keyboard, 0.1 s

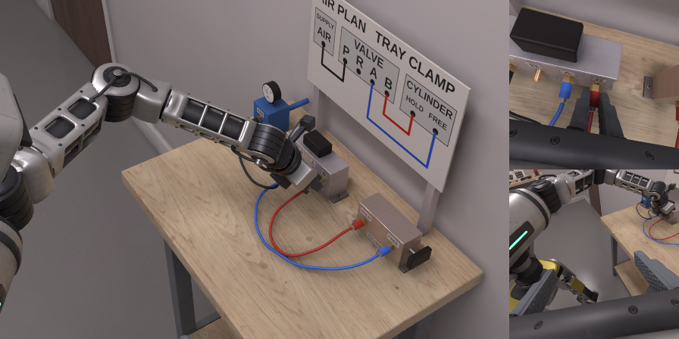R -139 745 434, -27 44 86, 95 -5 32, 110. L 122 1025 1016, 49 81 32, 55 0 -84, 13. Base. Camera 1079, 0 70 72, 100 0 0

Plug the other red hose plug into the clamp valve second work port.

L> d1 w1 x13
